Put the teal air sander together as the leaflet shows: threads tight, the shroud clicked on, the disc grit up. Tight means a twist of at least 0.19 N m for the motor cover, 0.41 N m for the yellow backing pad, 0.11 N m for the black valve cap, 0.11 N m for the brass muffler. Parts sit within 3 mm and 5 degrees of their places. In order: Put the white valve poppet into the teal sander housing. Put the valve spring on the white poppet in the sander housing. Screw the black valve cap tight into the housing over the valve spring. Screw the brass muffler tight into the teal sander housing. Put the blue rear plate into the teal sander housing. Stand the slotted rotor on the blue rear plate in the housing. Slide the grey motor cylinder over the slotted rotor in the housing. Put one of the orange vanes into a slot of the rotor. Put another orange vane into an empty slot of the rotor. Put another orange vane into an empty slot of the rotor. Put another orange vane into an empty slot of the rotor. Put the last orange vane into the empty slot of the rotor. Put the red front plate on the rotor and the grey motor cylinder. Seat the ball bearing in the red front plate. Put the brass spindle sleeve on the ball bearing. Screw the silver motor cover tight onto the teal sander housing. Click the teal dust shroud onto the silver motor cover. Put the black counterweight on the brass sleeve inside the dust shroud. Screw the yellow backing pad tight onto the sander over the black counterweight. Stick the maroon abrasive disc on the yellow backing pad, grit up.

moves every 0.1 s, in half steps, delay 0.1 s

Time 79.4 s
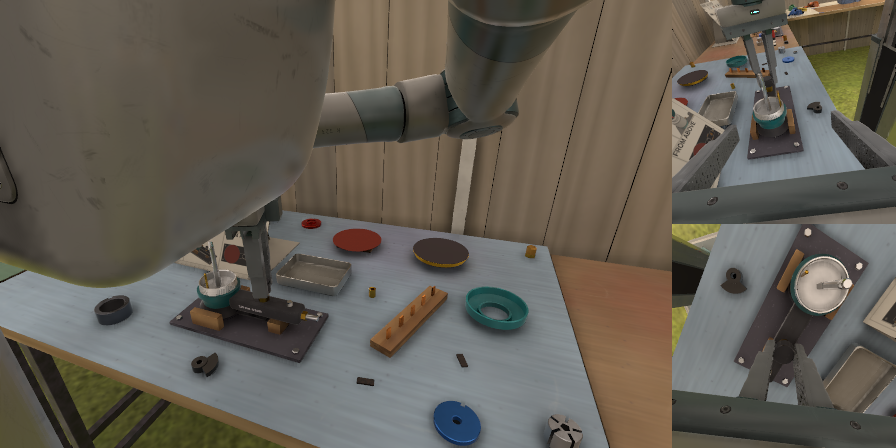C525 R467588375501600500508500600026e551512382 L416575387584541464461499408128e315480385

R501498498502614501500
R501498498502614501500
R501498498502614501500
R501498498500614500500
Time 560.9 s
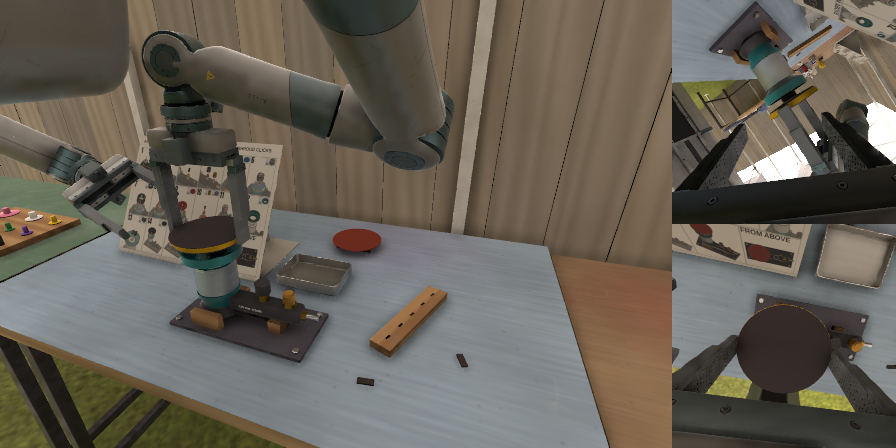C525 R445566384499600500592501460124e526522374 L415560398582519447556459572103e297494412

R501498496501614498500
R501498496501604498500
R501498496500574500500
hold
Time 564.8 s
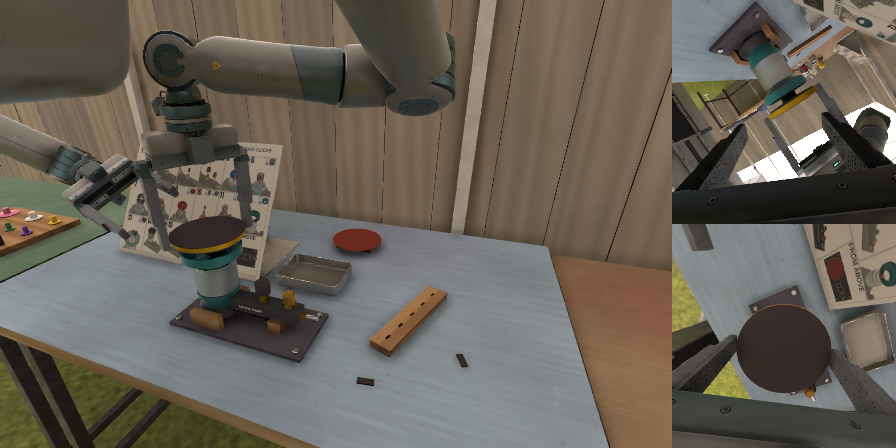C525 R445566384499600499575501566128e530504386 L415560398582519447556459572103e297494412

R501498498500412500500
R501498498500414500500
R501498496500414500500
R501498496500412500500
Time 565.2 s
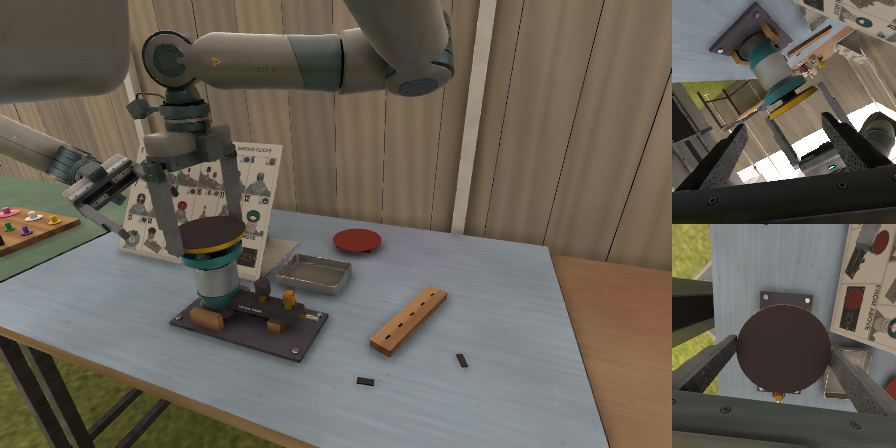C525 R445566384500600499537501593128e530497390 L415560398582519447556459572103e297494412

R501498496500412500500
R501498496500412500500
R501498496500412500500
R501498496500420500500
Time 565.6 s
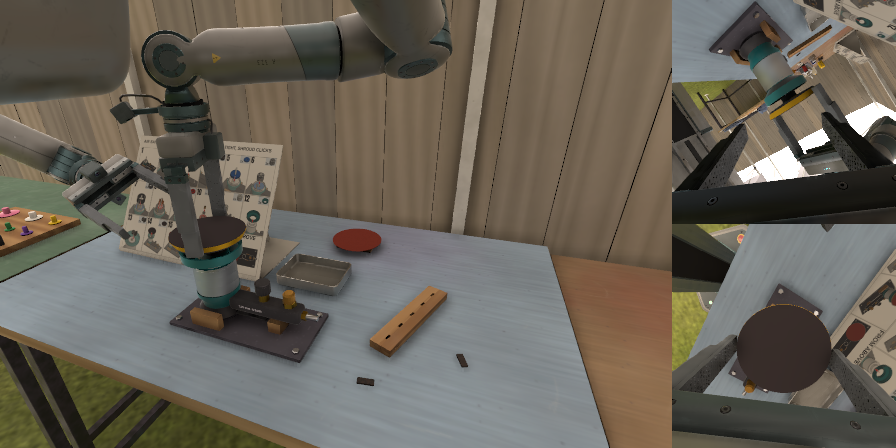C525 R445566384500600499492501600128e529491394 L415560398582519447556459572103e297494412

R503498499500444500500
hold
hold
hold
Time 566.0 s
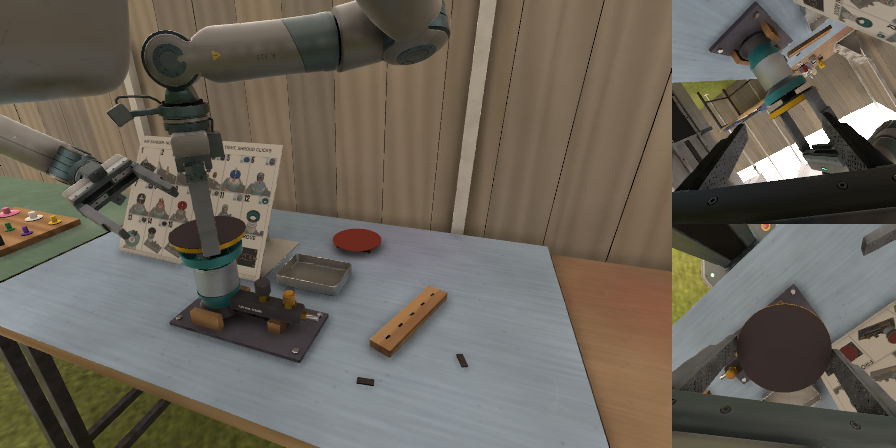C525 R445566384501600499463501593128e528486396 L415560398582519447556459572103e297494412

R500500496
hold
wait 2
R501498496500500500496
hold
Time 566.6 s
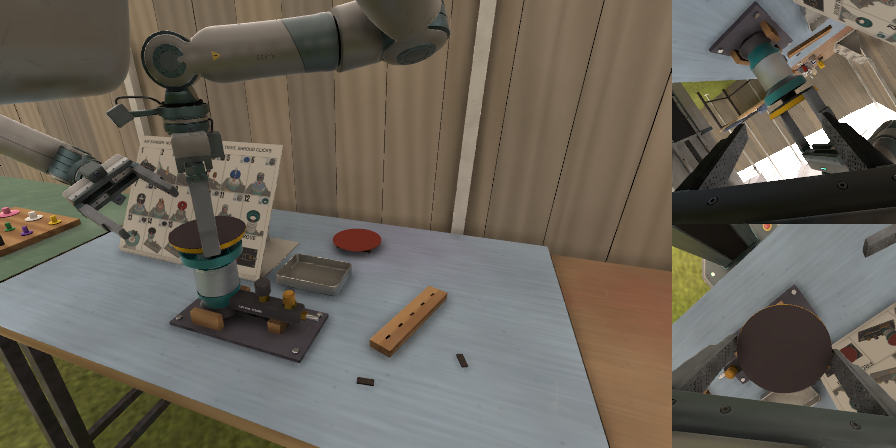C525 R445566384501600499462501593128e528486396 L415560398582519447556459572103e297494412

R501498496500498500496
hold
R501498496500500500496
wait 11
R501498498
hold
hold
hold
R501498498500510500500
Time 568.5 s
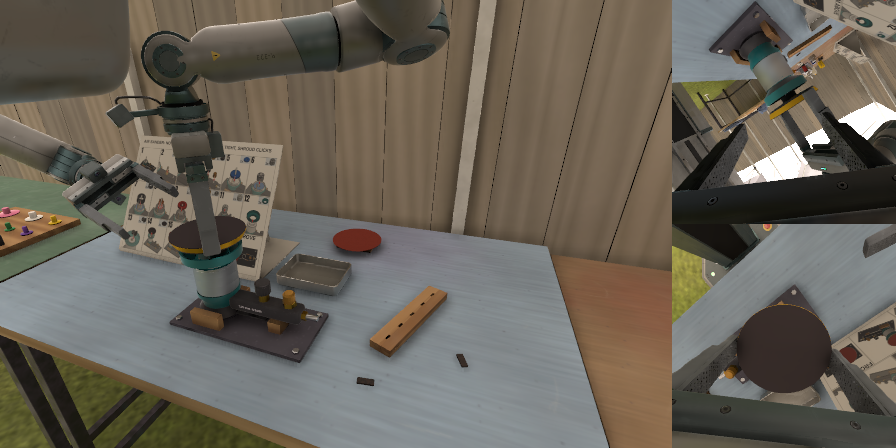C525 R445566384501600499462501592124e528486396 L415560398582519447556459572103e297494412

R501498498500538500500
R501498498500572500500
R501498498500596500500
R501498498500608500500
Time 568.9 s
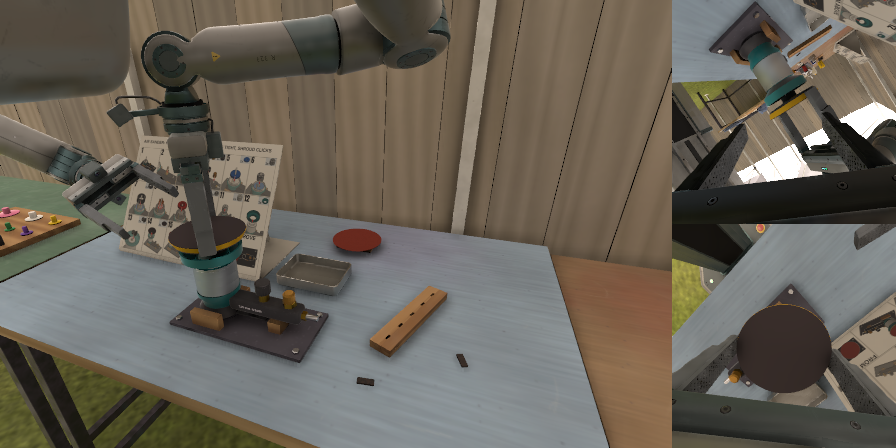C525 R445566384501600499476501597124e528488395 L415560398582519447556459572103e297494412

R501498496500612500500
R501498496500612500500
R501498496500612500500
R501498498502612501500
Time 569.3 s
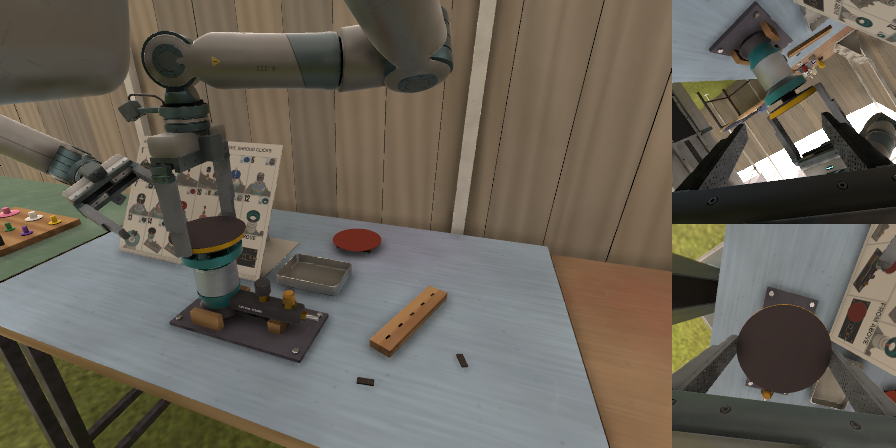C525 R445566384500600499532501595124e529497390 L415560398582519447556459572103e297494412

R501498498502614501500
R501498498502614501500
R501498498502614501500
R501498498500614500500
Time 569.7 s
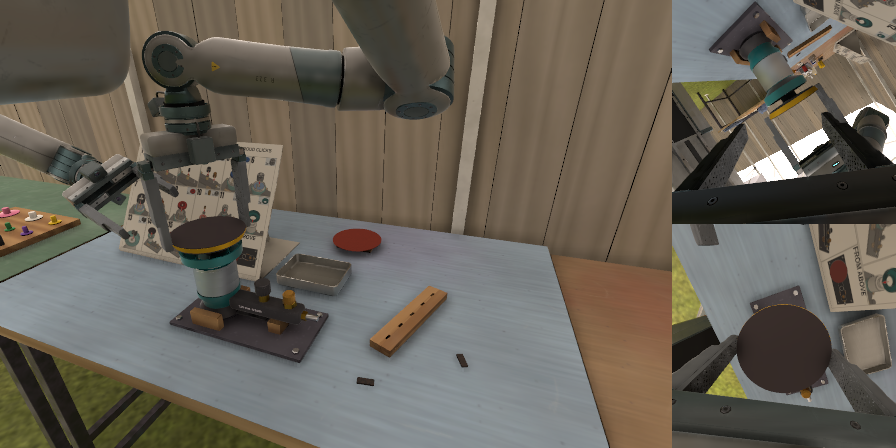C525 R445566384500600499580501560124e530506385 L415560398582519447556459572103e297494412

R501498498500614500500
R501498498500614500500
R501498498500614500500
R501498498500614500500
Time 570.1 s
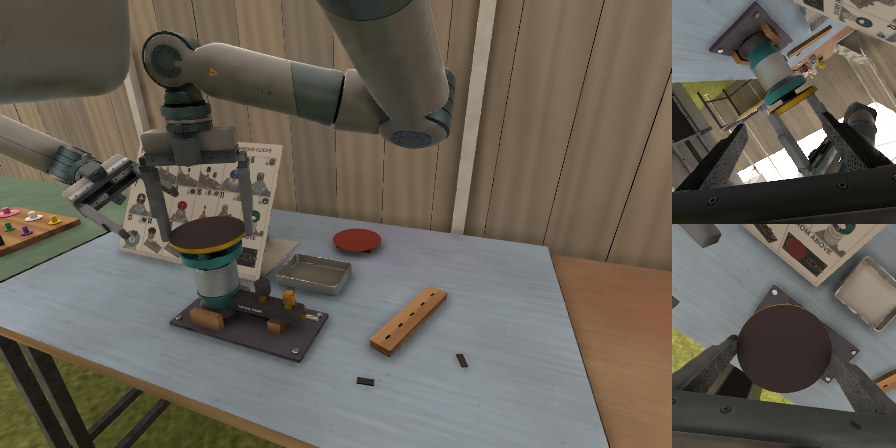C525 R445566384499600499600501504124e528515379 L415560398582519447556459572103e297494412

R503498499500612500500
R503498499500612500500
R503498499500612500500
R503498497501614498500
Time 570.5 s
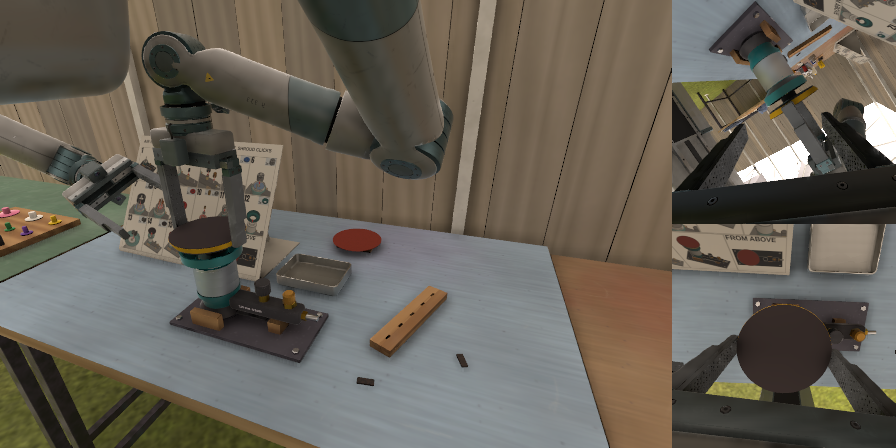C525 R445566384499600500585501448124e526525372 L415560398582519447556459572103e297494412

R503498497501604498500
R503498497501574498500
hold
R501498496500518500500
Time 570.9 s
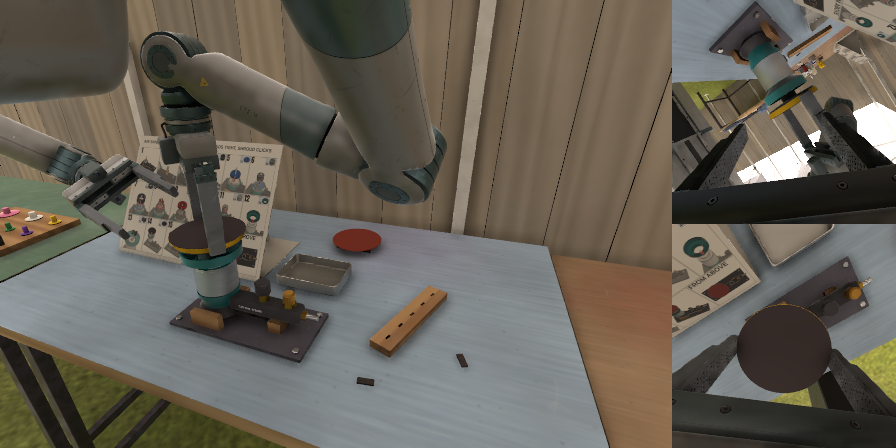C525 R445566384499600500545501411124e522531367 L415560398582519447556459572103e297494412

hold
hold
hold
R501498496500500500515
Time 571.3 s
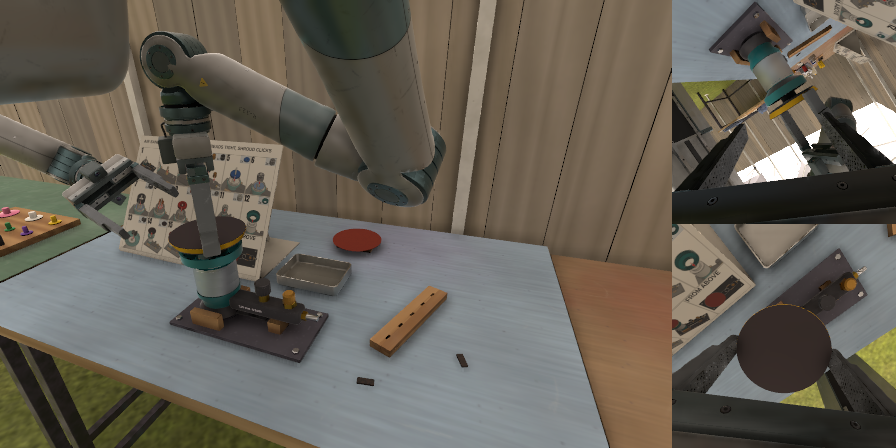C525 R445566384499600501538501407124e522531367 L415560398582519447556459572103e297494412

hold
hold
hold
hold
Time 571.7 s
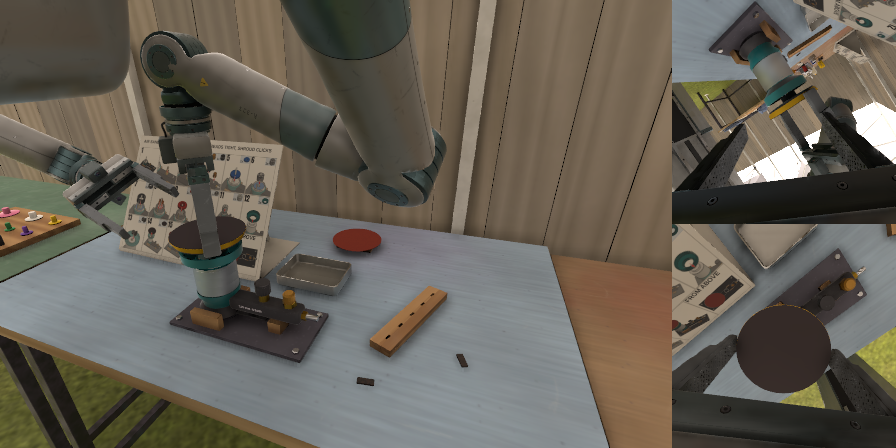C525 R445566384499600500538501407128e522531367 L415560398582519447556459572103e297494412

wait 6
R501498498500492500500
R501498498500468500500
R501500498500444500500
R501500498500426500500
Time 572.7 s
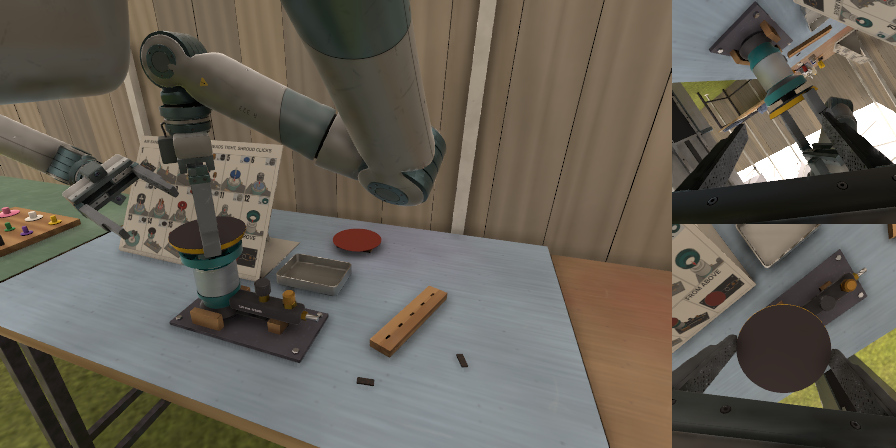C525 R445566384499600500541501409128e522531368 L415560398582519447556459572103e297494412

R501500498500416500500
R501498498500414500500
R501498496499412502500
R501498496499412502500
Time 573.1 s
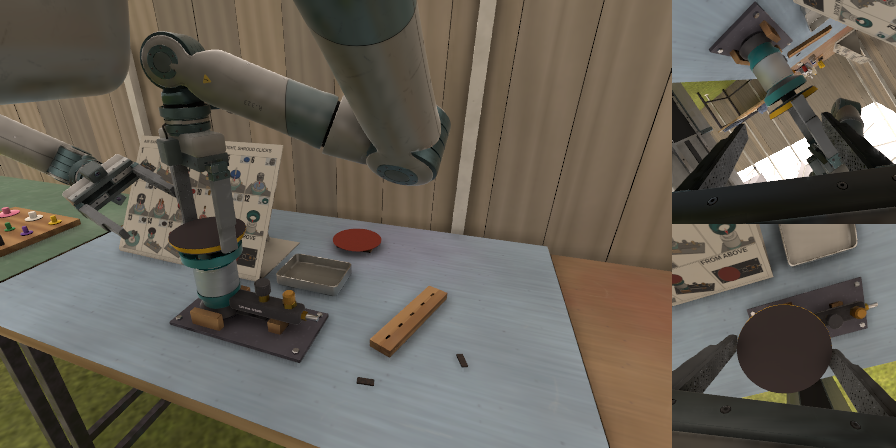C525 R445566384500600500574500433128e525524373 L415560398582519447556459572103e297494412

R502498494499412502500
R501498496502412501500
R501498496500412500500
R501498496500412500500
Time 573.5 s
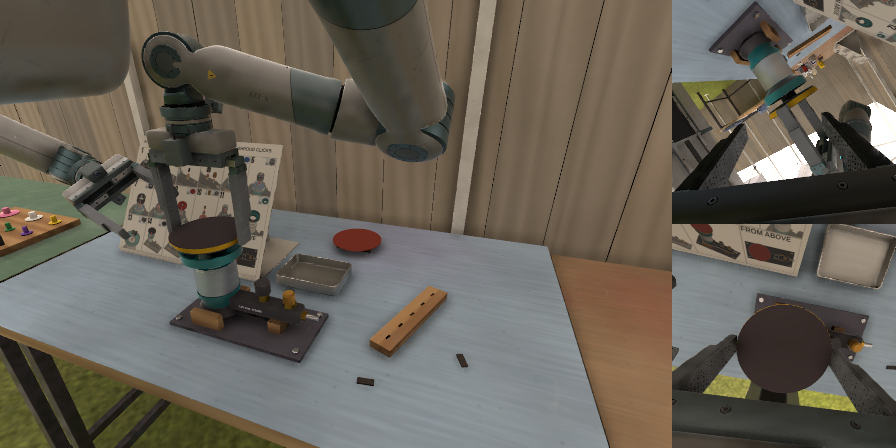C525 R445566384499600500596501474128e528518378 L415560398582519447556459572103e297494412

R501498498499414502500
R501498498499414502500
R501498498499414502500
R501498498500412500500
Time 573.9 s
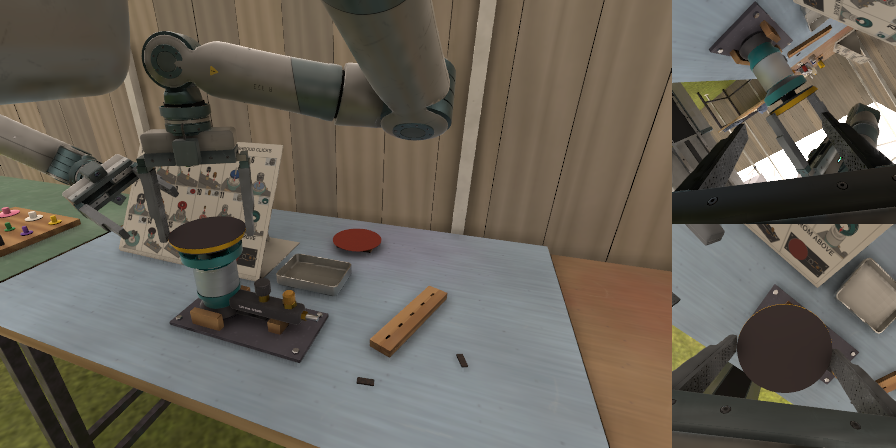C525 R445566384499600499598501520128e529511382 L415560398582519447556459572103e297494412

R501498496500412500500
R501498496500412500500
R501498496500412500500
R501498496500412500500
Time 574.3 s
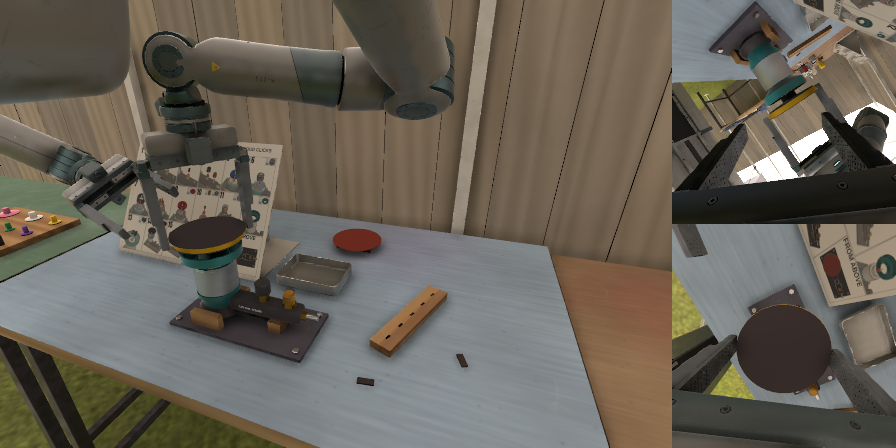C525 R445566384500600499579501561128e530504386 L415560398582519447556459572103e297494412

R501498496500412500500
R501498498500412500500
R501498498499412502500
R501498498499412502500
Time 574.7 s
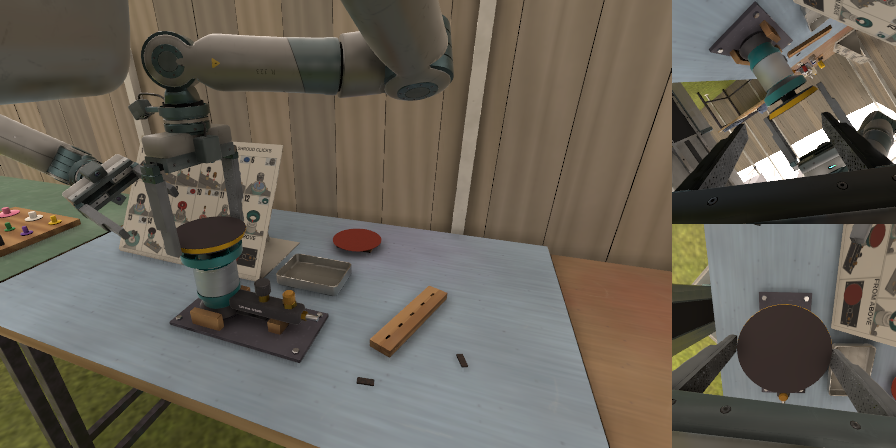C525 R445566384500600499543501590128e529498390 L415560398582519447556459572103e297494412

R501498496500414500500
R501498496500412500500
R501498496500412500500
R501498498500420500500
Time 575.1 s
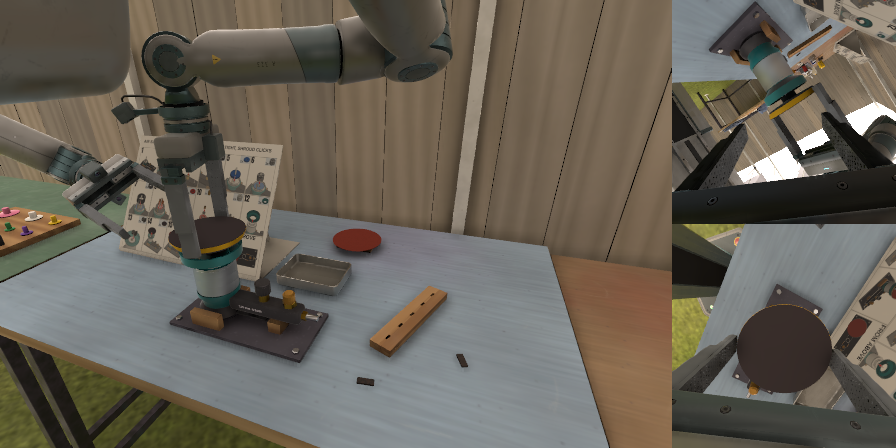C525 R445566384500600499498501600128e529491393 L415560398582519447556459572103e297494412

R501500498500444500500
hold
hold
hold
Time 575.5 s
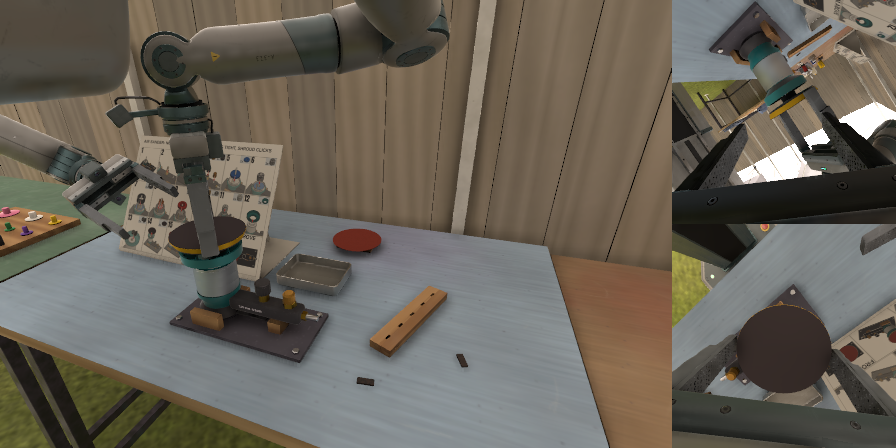C525 R445566384501600499464501593128e528487396 L415560398582519447556459572103e297494412

hold
R503498497
hold
hold
R501498498
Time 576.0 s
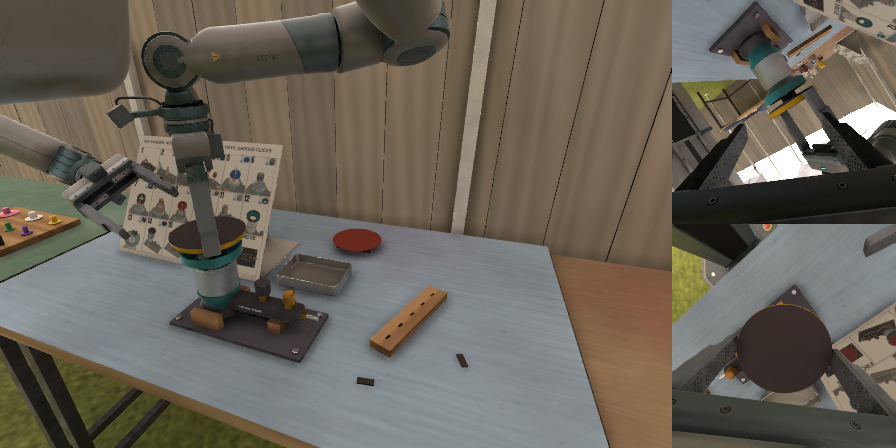C525 R445566384501600499462501593128e528487396 L415560398582519447556459572103e297494412

hold
hold
R501498496500500500496
R501498496
R501498496500500500496
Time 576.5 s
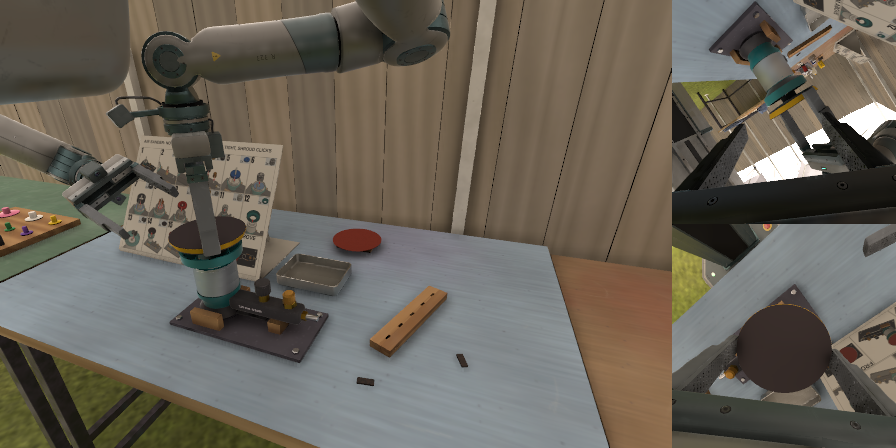C525 R445566384501600499462501593124e528486396 L415560398582519447556459572103e297494412

hold
hold
hold
R501498496500500500506
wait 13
R501498498500510500500
R501498498500538500500
R501498496500572500500
R501498496500596500500
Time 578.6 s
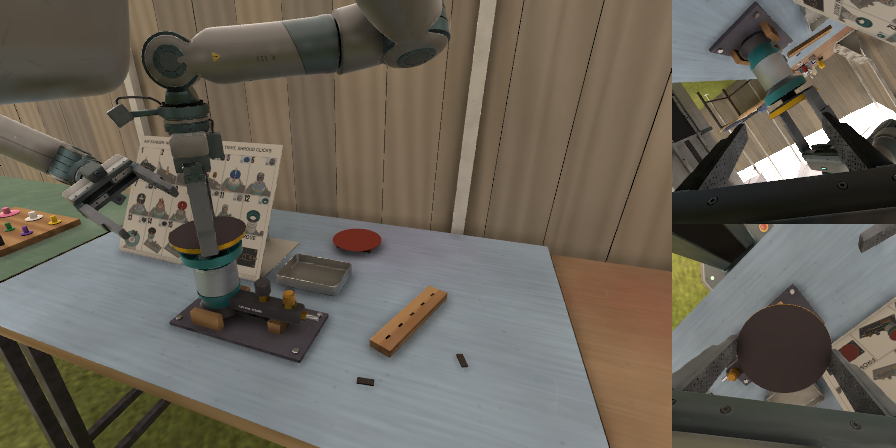C525 R445566384501600499471501596124e528487395 L415560398582519447556459572103e297494412

R501498496500608500500
R501498496500612500500
R501498496500612500500
R501498498500612500500
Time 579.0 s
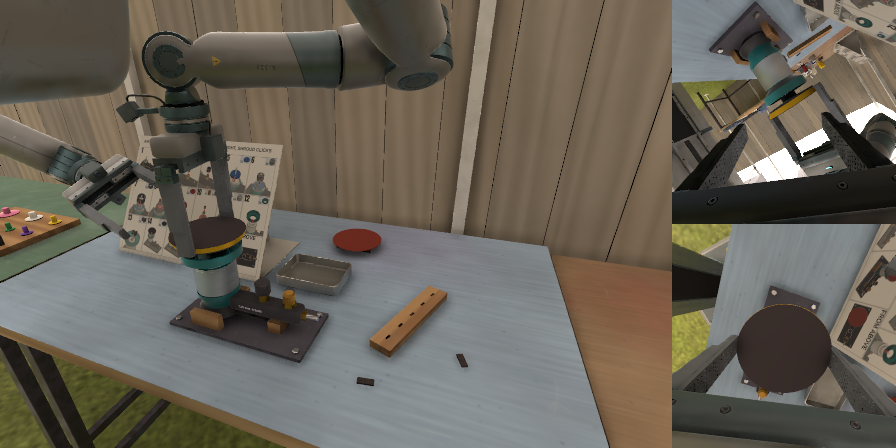C525 R445566384500600499526501597124e529495391 L415560398582519447556459572103e297494412

R501498498500614500500
R501498498500614500500
R501498498500614500500
R501498498500614500500
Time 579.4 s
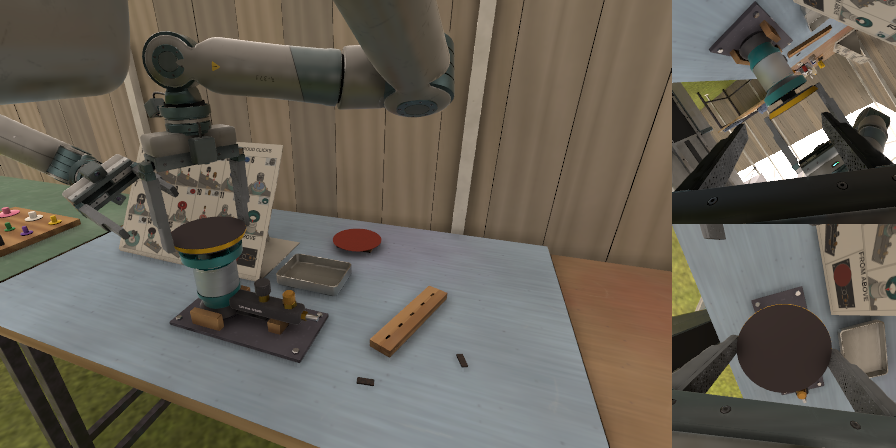C525 R445566384500600499576501565124e530504386 L415560398582519447556459572103e297494412

R501498498502614501500
R501498498502614501500
R501498498502612501500
R501498498500612500500
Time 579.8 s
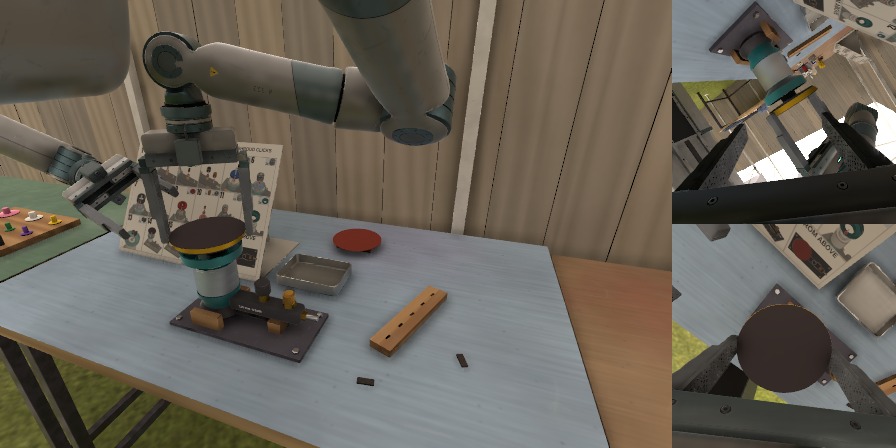C525 R445566384499600499599501511124e529513380 L415560398582519447556459572103e297494412

R501498498500612500500
R501498498500614500500
R501498498500614500500
R501498498500614500500
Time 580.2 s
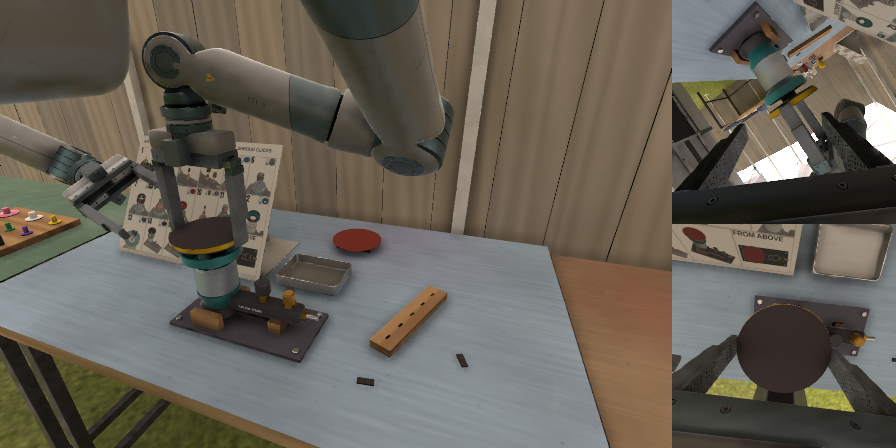C525 R445566384499600500589501454124e526523374 L415560398582519447556459572103e297494412

R501500498500614500500
R501498498500604500500
R501498498500574500500
hold
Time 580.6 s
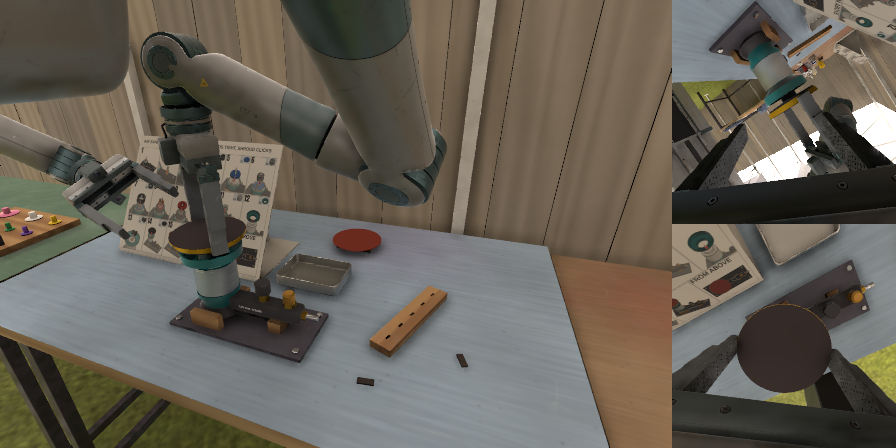C525 R445566384499600501549501413124e522531367 L415560398582519447556459572103e297494412

hold
hold
hold
hold
R501498498500500500515
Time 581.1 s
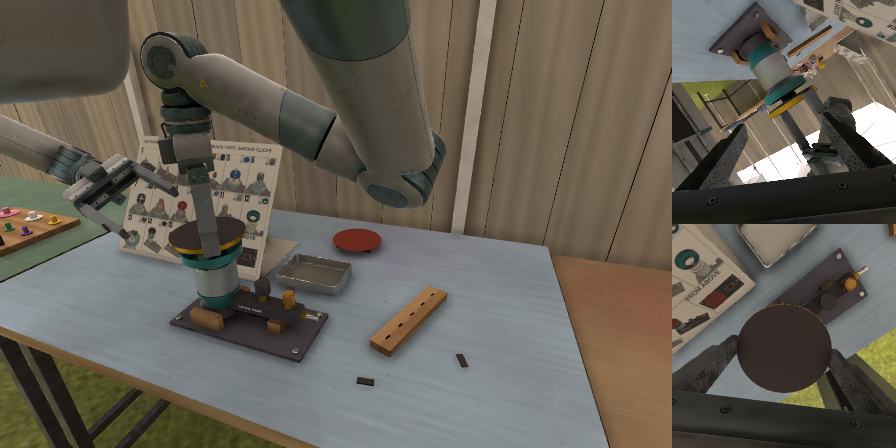C525 R445566384499600501538501408123e522532366 L415560398582519447556459572103e297494412

hold
hold
hold
hold
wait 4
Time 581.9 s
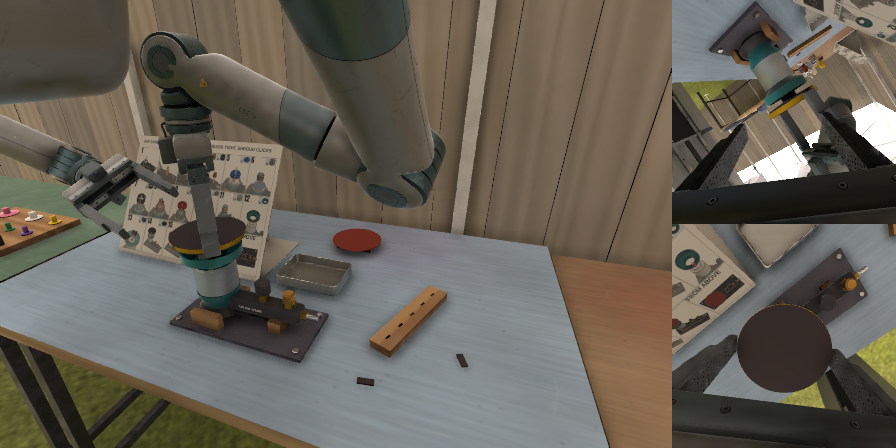C525 R445566384499600501538501408128e522532367 L415560398582519447556459572103e297494412

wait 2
R501500496500492500500
R501500496500470500500
R501498496500444500500
R501498496500426500500
R501498496500416500500
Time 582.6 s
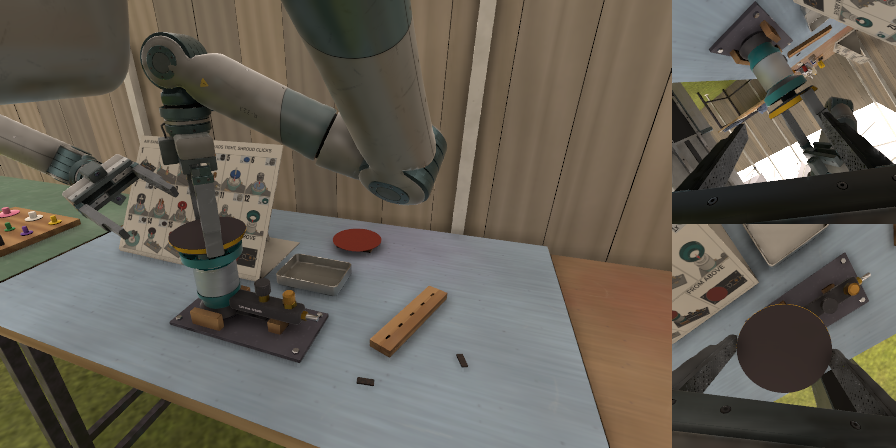C525 R445566384499600500549501413128e523530368 L415560398582519447556459572103e297494412

R501498498500414500500
R501498496500412500500
R501498496499412502500
R501498496499412502500
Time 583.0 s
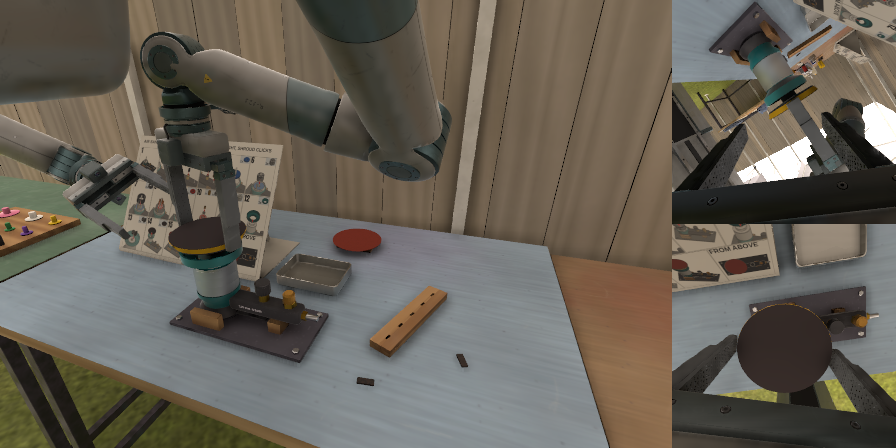C525 R445566384499600500582501442128e526523373 L415560398582519447556459572103e297494412

R503498497499412502500
R503500497500412500500
R503498497500412500500
R501498498500412500500
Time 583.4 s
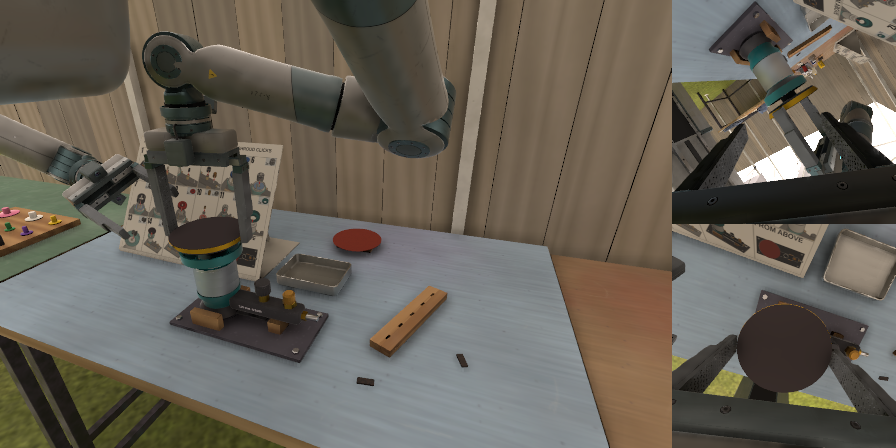C525 R445566384499600499599501486128e528516378 L415560398582519447556459572103e297494412

R501498496499412502500
R499498497499414502500
R501498498499414502500
R501498498500414500500
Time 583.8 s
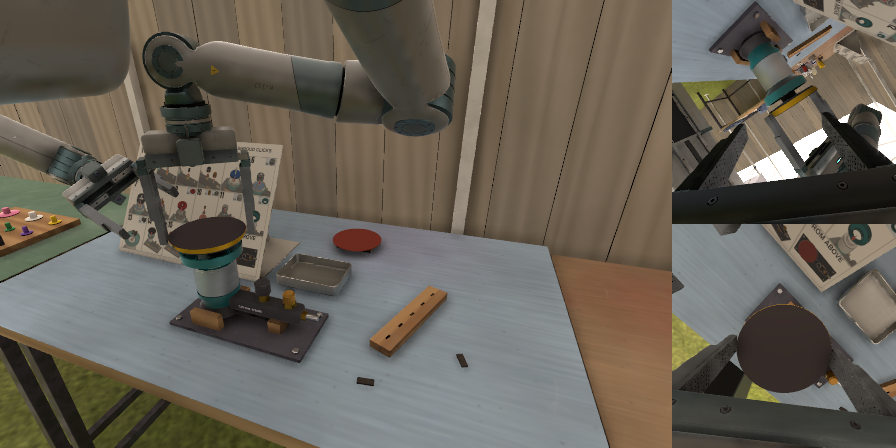C525 R445566384499600499595501532128e530510383 L415560398582519447556459572103e297494412

R501498496500412500500
R501498496500412500500
R501498496500412500500
R501498496500412500500
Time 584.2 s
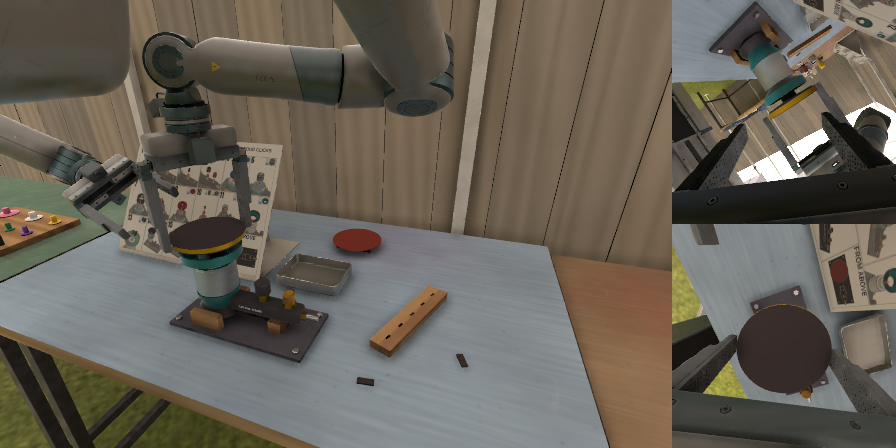C525 R445566384500600499571501571128e530503387 L415560398582519447556459572103e297494412

R501498498500412500500
R501498498499412502500
R503498499499412502500
R501500496499412502500
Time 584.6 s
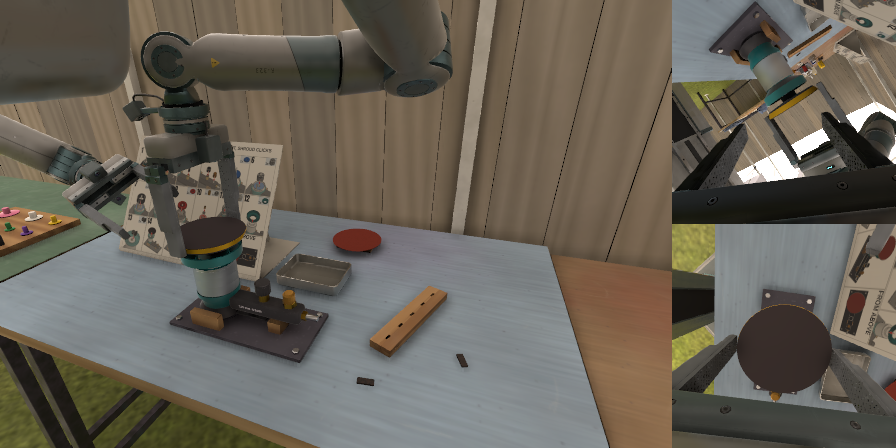C525 R445566384501600499532501595128e529497391 L415560398582519447556459572103e297494412

R501498496500412500500
R501498496500412500500
R501498498500420500500
R501498498500444500500
